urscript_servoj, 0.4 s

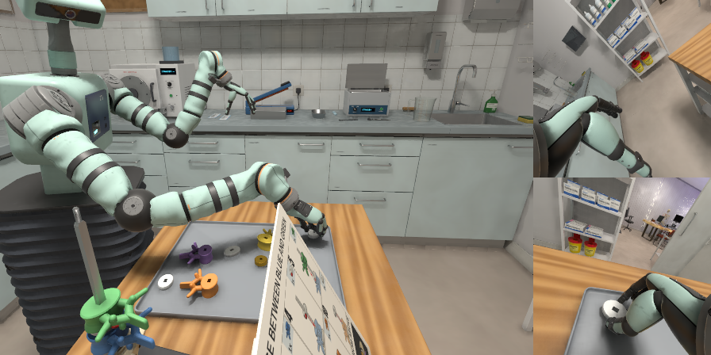R joints 42 34 -13 70 41 -74 86, 663 -339 879, 26 31 -91, 74 -68 -2, 17, tips 13 19 104, 13 59 105, 5 37 54. L joints 65 -15 25 108 42 -160 54, 535 167 1108, 0 0 -100, -100 0 0, 81, tips 13 10 103, 18 -89 104, 3 -90 105. Torso joints 269. Base. Camera 417 -988 1305, 17 91 -37, 98 -19 -1
servoj([0.7356, 0.6004, -0.2310, 1.2252, 0.7208, -1.2855, 1.5017]) # right
rq_move(203) # right
set_thumb([0.013, 0.019, 0.104]) # right
set_index([0.013, 0.059, 0.105]) # right
set_middle([0.005, 0.037, 0.054]) # right
servoj([1.1374, -0.2661, 0.4434, 1.8871, 0.7296, -2.7909, 0.9416]) # left
rq_move(0) # left
set_thumb([0.013, 0.010, 0.103]) # left
set_index([0.018, -0.089, 0.104]) # left
set_middle([0.003, -0.090, 0.105]) # left
set_torso([0.269])
set_base([0.000, 0.000, 0.0000])

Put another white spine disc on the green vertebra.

servoj([0.7535, 0.6327, -0.1798, 1.3268, 0.8040, -1.4446, 1.5373]) # right
rq_move(251) # right
set_thumb([0.013, 0.023, 0.104]) # right
set_index([0.013, 0.054, 0.105]) # right
set_middle([0.005, 0.037, 0.055]) # right
servoj([1.1372, -0.2668, 0.4433, 1.8880, 0.7293, -2.7914, 0.9416]) # left
set_base([0.000, 0.000, 0.0002])
